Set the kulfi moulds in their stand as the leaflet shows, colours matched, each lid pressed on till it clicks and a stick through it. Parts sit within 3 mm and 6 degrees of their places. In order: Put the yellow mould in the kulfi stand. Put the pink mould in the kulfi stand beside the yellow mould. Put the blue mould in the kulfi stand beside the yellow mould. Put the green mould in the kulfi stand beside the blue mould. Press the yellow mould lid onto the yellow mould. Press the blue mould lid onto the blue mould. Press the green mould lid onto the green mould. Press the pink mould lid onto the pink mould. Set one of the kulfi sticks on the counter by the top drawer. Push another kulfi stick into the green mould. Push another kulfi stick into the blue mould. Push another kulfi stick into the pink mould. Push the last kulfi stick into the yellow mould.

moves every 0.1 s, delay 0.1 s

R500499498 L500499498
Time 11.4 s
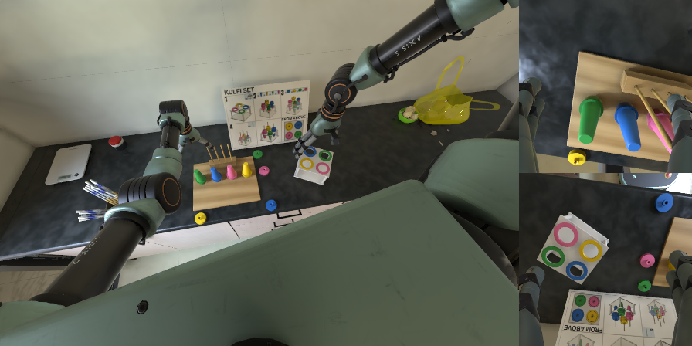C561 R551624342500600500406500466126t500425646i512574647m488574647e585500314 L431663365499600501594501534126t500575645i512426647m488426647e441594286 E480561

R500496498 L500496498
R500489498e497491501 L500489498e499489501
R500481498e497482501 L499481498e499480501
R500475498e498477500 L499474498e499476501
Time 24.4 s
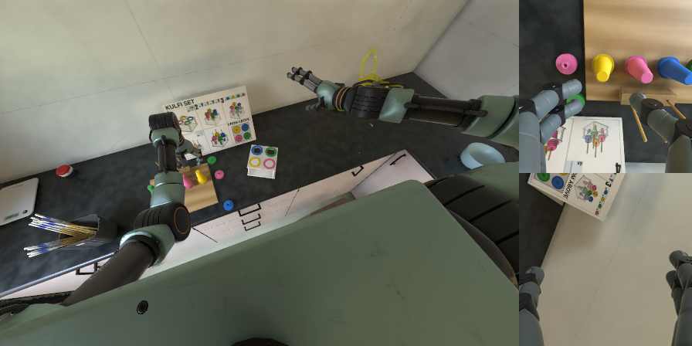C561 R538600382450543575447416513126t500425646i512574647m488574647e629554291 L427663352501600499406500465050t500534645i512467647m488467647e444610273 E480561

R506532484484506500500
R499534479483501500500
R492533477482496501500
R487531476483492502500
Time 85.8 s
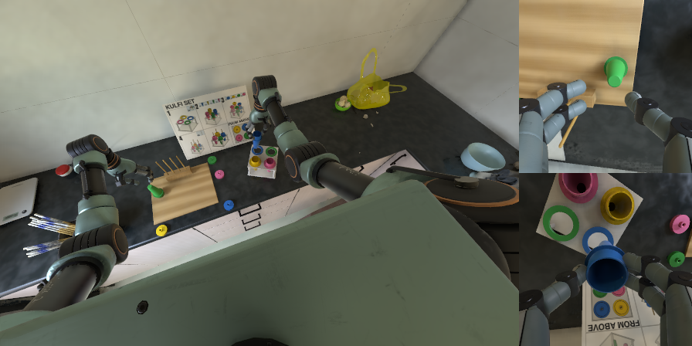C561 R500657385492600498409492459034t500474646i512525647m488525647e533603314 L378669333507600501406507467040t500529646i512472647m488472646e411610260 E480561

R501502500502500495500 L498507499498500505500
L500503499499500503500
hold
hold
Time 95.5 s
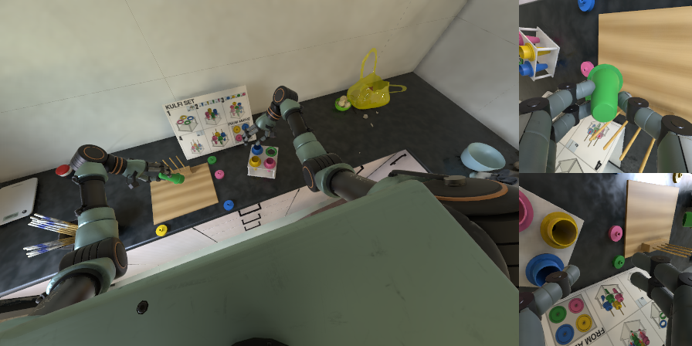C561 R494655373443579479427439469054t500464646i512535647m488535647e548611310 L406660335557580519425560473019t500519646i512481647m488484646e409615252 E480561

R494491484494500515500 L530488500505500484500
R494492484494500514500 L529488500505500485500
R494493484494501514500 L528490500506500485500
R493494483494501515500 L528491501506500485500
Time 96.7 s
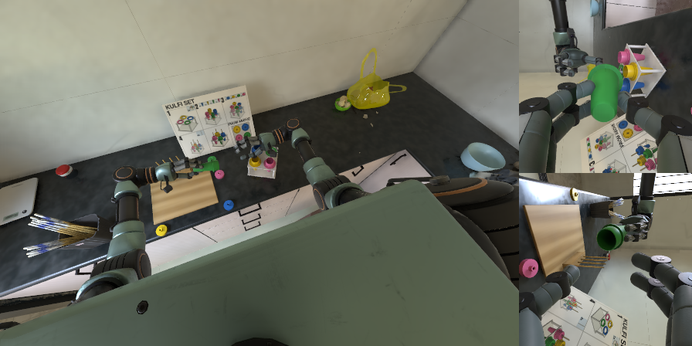C561 R483647352408521468481402492054t500464646i512535647m488535647e556621297 L444649338593520531481598493019t500519646i512481647m488484646e421622247 E480561

R494498488496500510500 L518497500504500491500
R496498490497500508500 L515497501503500492500
R497499492498500505500 L511498500502500494500
R498499494499500504500 L509498500501500496500
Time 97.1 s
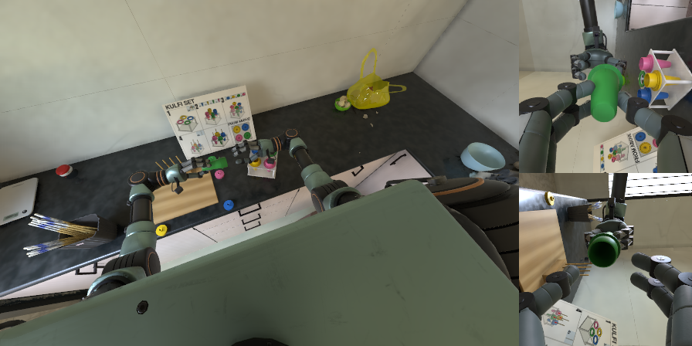C561 R481646348406504467496400498054t500464646i512535647m488535647e555622294 L452648339595504532497600499019t500519646i512481647m488484646e426623248 E480561

R499498496 L504498499501500498500
hold
hold
hold
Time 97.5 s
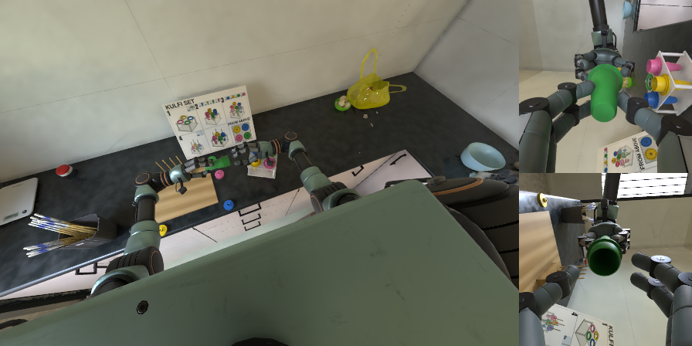C561 R480646346406501467500400499054t500464646i512535647m488535647e554623293 L454647339595499532501600500019t500519646i512481647m488484646e427623249 E480561

hold
hold
R499500500 L500499499
hold
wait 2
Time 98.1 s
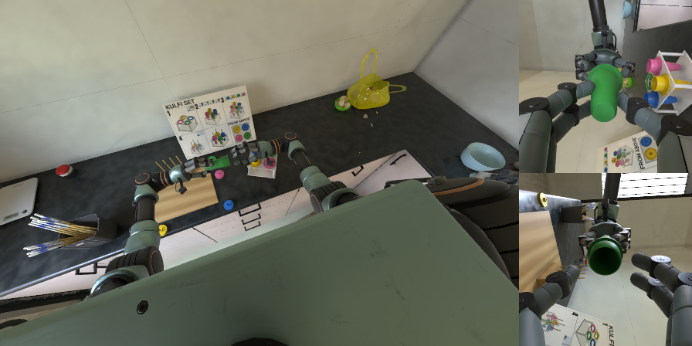C561 R480646346406501467500400499054t500464646i512535647m488535647e554623293 L454647339595499532501600500019t500519646i512481647m488484646e427623249 E480561

R500499498500500501500
R497499498
R495499498
R495500497500499500500
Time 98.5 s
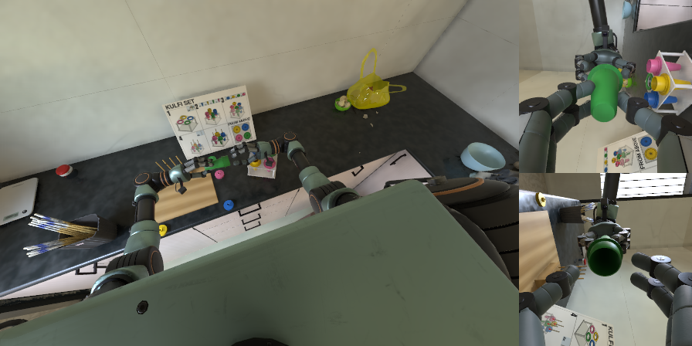C561 R478646346406500467501400499054t500464646i512535647m488535647e553623294 L454647339595499532501600500019t500519646i512481647m488484646e427623249 E480561

R495500497499499501500
R495500497
R495499497
R495499496500499500500
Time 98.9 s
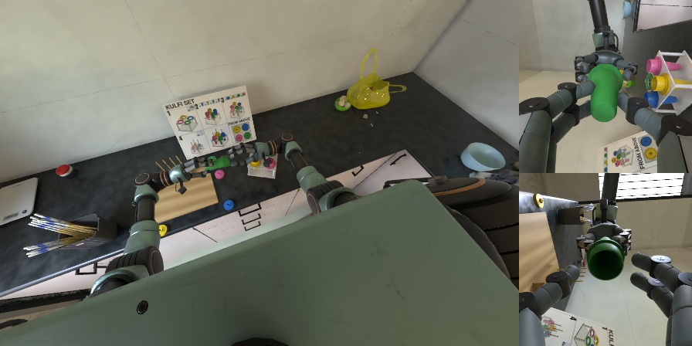C561 R477647345406498466502400500054t500464646i512535647m488535647e552622294 L454647339595499532501600500019t500519646i512481647m488484646e427623249 E480561

R495499496
R495499497
R495499497
R495498497
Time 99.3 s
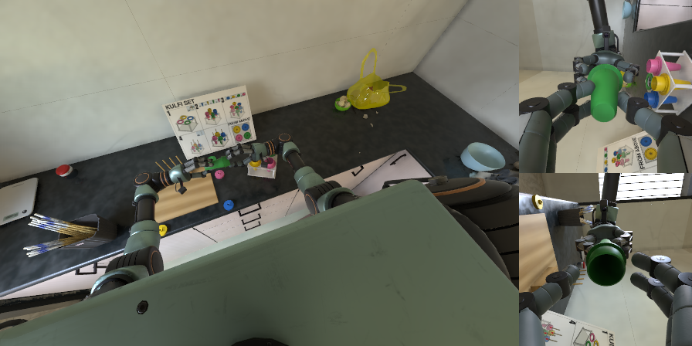C561 R474647344406498465502400500054t500464646i512535647m488535647e550622294 L454647339595499532501600500019t500519646i512481647m488484646e427623249 E480561

R495499497
R496499497
R496498497
hold
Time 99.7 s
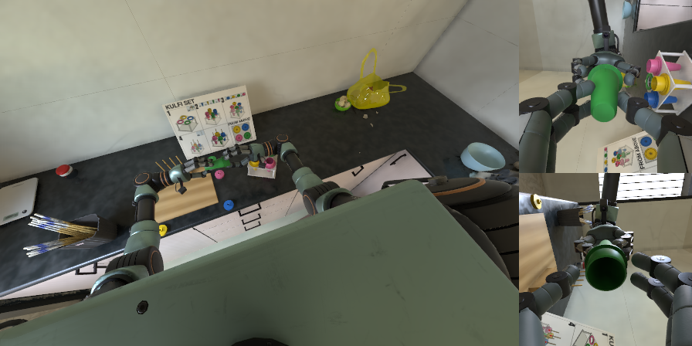C561 R472647344406498466502400500054t500464646i512535647m488535647e549622293 L454647339595499532501600500019t500519646i512481647m488484646e427623249 E480561

R500499499
hold
hold
Rt500505500i500495500m500495500
Lm500503499
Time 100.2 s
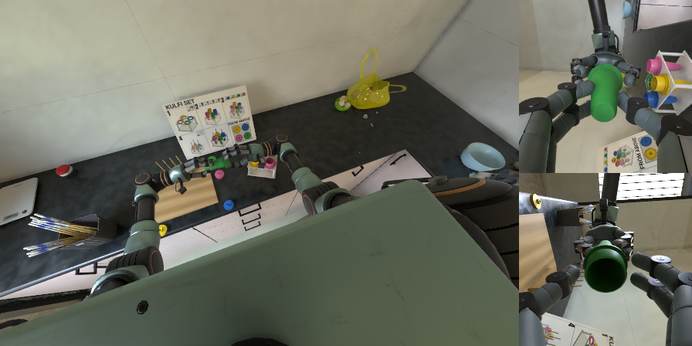C561 R471647344406498466502400500054t500464646i512535647m488534647e548622293 L454647339595499532501600500019t500519646i512481647m488484646e427623249 E480561

Rt500506500i500495500m500495500
Rt500506500i500494500m500494500
Rt500506500i500494500m500494500
Rt500506500i500494500m500494500
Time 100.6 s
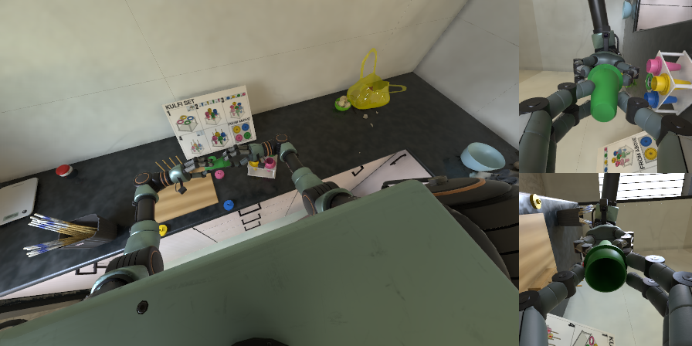C561 R471647344406498466502400500040t500471646i512528647m488528647e548622293 L454647339595499532501600500019t500519646i512481647m488484646e427623249 E480561

Rt500501500i500494500m500494500
Rt500503499i500498499m500498499
Rt500508498i500496499m500496499
Rt500513496i500494498m500494498
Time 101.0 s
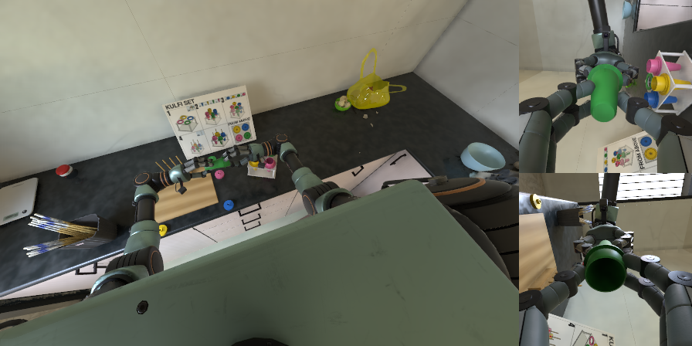C561 R472647344406498466502400500036t500472646i512525647m488524647e548622293 L454647339595499532501600500019t500519646i512481647m488484646e427623249 E480561

Rt500513496i500491498m500492498
Ri500490497m500491497
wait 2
Lt500494498i500506498m500502500
Lt500499500i500501500m500501500
Lt500501500i500499500m500499500
Lt500503500i500498500m500497500
Lt500504500i500496500m500496500
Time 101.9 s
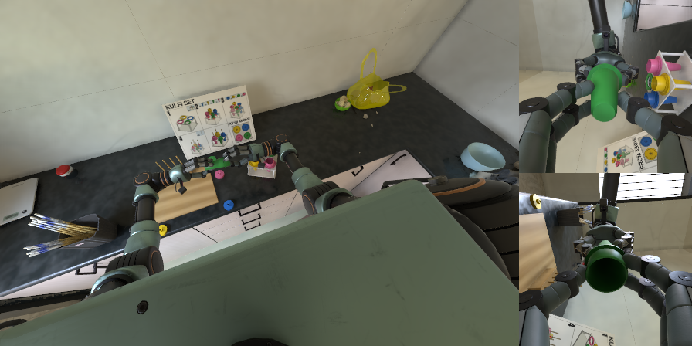C561 R471647344406498466502400500033t500474645i512525647m488524646e548622293 L454647339595499532501600500021t500520646i512480647m488483646e427623249 E480561

Lt500506500i500494500m500493500
Lt500507500i500493500m500492500
hold
Li500497499m500496500
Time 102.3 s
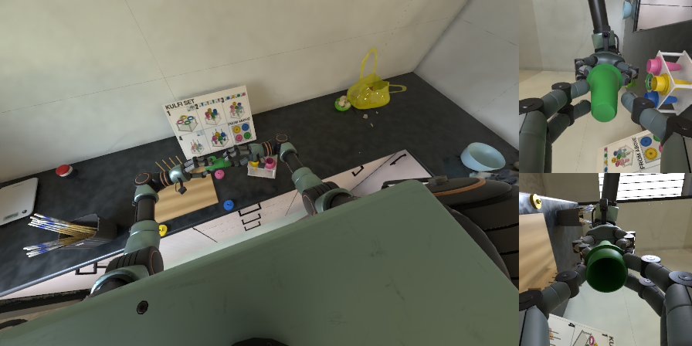C561 R471647344406498466501400500033t500474645i512525647m488524646e548622293 L454647339595499532501600500034t500527646i512475647m488476646e427623249 E480561

hold
hold
hold
R503499500 L497499497t500502499i500498500m500497500
R507499501501500500500 L493499496500500501500t500510499i500490500m500489500
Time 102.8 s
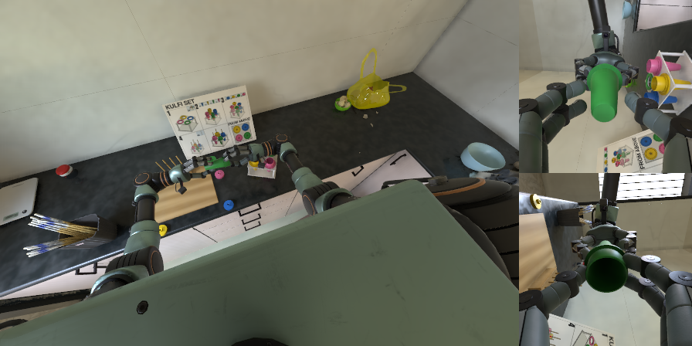C561 R472647344406498466501400500033t500474645i512525647m488524646e548622293 L454647339595499532501600500040t500529646i512472646m488472646e427623249 E480561

R510498502501500499500 L489499495m500490500
R512498503501500498500 L487499493499500502500t500507500
R514499505501500497500 L486500492498500503500
R515499507502500496500 L484501490498500505500
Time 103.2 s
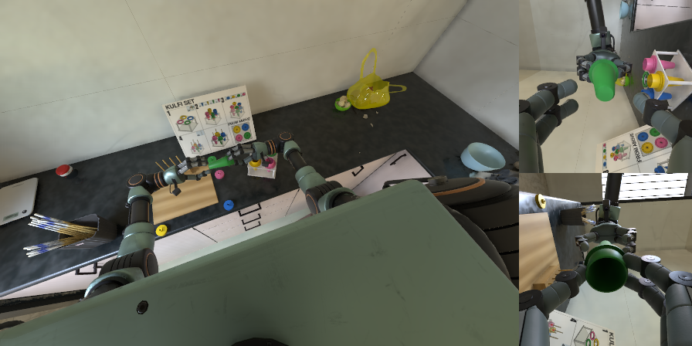C561 R477647346406502465498400499033t500474645i512525647m488524646e552622294 L448647337595503532498600499059t500539645i512462646m488463646e423623247 E480561

R516498510503500493500 L483501489497500509500
R517498512504500491500 L484502487495500512500
R518498514505499489500 L484503485494499514500
R518499515505499487500 L484504485494499514500
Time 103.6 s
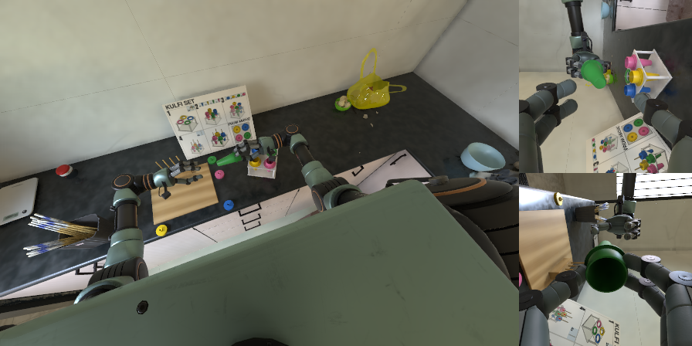C561 R483647350407514466488401494033t500474645i512525647m488524646e555621296 L441649332593518532484598493060t500539645i512462646m488462646e420623242 E480561

R518499515505500487500 L484504485494499515500
R518498515505500487500 L484504485494500515500
R518498515506499487500 L484504484494500515500
R519498516506499487500 L483504484494499516500
